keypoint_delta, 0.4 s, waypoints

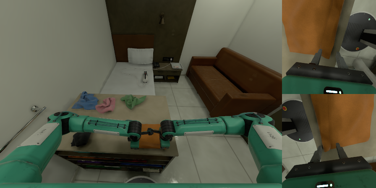R 139 672 249, 0 100 3, 4 -3 100, 48. L -34 673 245, 0 100 3, -5 3 -100, 48. Base. Head 0 42. Camera 1521, 0 67 74, 100 0 0

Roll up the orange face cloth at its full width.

R500501499500500502500499502 L500501504502499519500501477 E501500
